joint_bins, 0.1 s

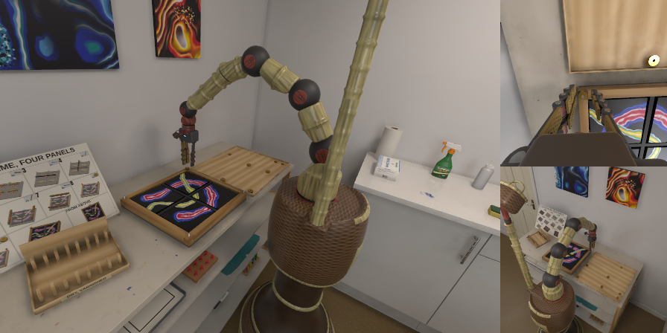R joints -3 34 22 77 0 47 94, 703 38 944, 0 0 -100, -100 1 0, 32. Torso joints 265. Base. Camera -106 883 1515, 41 -79 -45, -86 -51 10

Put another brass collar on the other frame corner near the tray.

135 128 128 128 128 128 121 64 128 128 128 128
